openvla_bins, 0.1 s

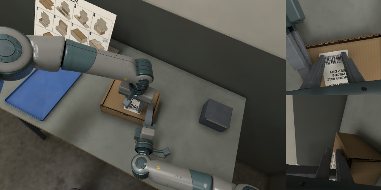R 31 52 805, 14 -77 63, -16 61 78, 13. L -40 53 801, -14 48 87, -94 -34 4, 44. Camera 806, 14 -49 -86

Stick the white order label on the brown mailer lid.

128 128 128 128 128 128 28 127 130 127 128 128 128 88
